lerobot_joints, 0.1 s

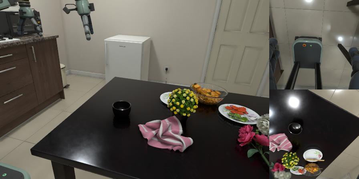R joints 47 109 129 -1 -101 -76, 422 -580 357, 8 -12 -99, 88 47 2, 126, tips 0 -93 133, 12 89 137, -12 89 137. L joints -25 104 189 0 -104 115, 586 -80 321, 0 0 -100, 0 -100 0, 126, tips 0 75 145, 12 -74 147, -12 -74 147. Torso joints 656. Camera -311 -1002 469, 88 24 -41, 28 -96 4
{"right_j1.pos": 47.2, "right_j2.pos": 109.5, "right_j3.pos": 128.7, "right_j4.pos": -1.3, "right_j5.pos": -101.1, "right_j6.pos": -75.5, "right_grip.pos": 100, "right_thumb_x.pos": 0.0, "right_thumb_y.pos": -92.6, "right_thumb_z.pos": 133.5, "right_index_x.pos": 11.5, "right_index_y.pos": 89.4, "right_index_z.pos": 137.1, "right_middle_x.pos": -11.5, "right_middle_y.pos": 89.4, "right_middle_z.pos": 137.1, "left_j1.pos": -25.0, "left_j2.pos": 104.2, "left_j3.pos": 189.4, "left_j4.pos": 0.0, "left_j5.pos": -104.2, "left_j6.pos": 115.0, "left_grip.pos": 100, "left_thumb_x.pos": 0.0, "left_thumb_y.pos": 75.2, "left_thumb_z.pos": 145.4, "left_index_x.pos": 11.5, "left_index_y.pos": -74.1, "left_index_z.pos": 146.5, "left_middle_x.pos": -11.5, "left_middle_y.pos": -74.1, "left_middle_z.pos": 146.5, "t1.pos": 656.2}

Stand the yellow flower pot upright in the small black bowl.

{"right_j1.pos": 49.7, "right_j2.pos": 109.3, "right_j3.pos": 145.6, "right_j4.pos": -2.8, "right_j5.pos": -97.6, "right_j6.pos": -54.8, "right_grip.pos": 100, "right_thumb_x.pos": 0.0, "right_thumb_y.pos": -89.6, "right_thumb_z.pos": 136.4, "right_index_x.pos": 11.5, "right_index_y.pos": 86.7, "right_index_z.pos": 139.1, "right_middle_x.pos": -11.5, "right_middle_y.pos": 86.7, "right_middle_z.pos": 139.1, "left_j1.pos": -25.0, "left_j2.pos": 104.2, "left_j3.pos": 189.4, "left_j4.pos": 0.0, "left_j5.pos": -104.2, "left_j6.pos": 115.0, "left_grip.pos": 100, "left_thumb_x.pos": 0.0, "left_thumb_y.pos": 75.2, "left_thumb_z.pos": 145.4, "left_index_x.pos": 11.5, "left_index_y.pos": -74.1, "left_index_z.pos": 146.5, "left_middle_x.pos": -11.5, "left_middle_y.pos": -74.1, "left_middle_z.pos": 146.5, "t1.pos": 656.2}
